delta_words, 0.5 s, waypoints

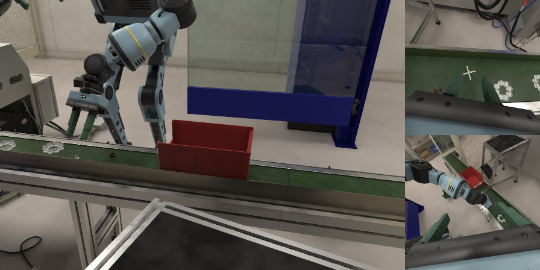R -475 86 1061, 71 60 -37, -54 12 -83, 110. L -359 433 869, -24 79 -56, -93 -1 38, 42. Camera 912, 1 44 90, 100 -2 0

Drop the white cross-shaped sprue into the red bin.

L left 3 down 64 near 26
